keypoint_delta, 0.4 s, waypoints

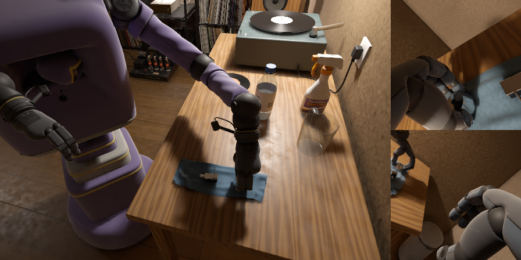R -320 395 355, 28 94 -19, 76 -34 -55, 41, tips 17 12 106, 26 68 106, 7 68 106. L 101 539 360, -2 100 -2, -7 1 100, 27, tips 17 -18 106, 26 -61 107, 7 -61 107. Camera 566, -3 69 72, 100 4 0

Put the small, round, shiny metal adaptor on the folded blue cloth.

R500500500496501503503498498t500500500i500500500m500500500 L500504500501499486499500516t501487497i500509497m500506498
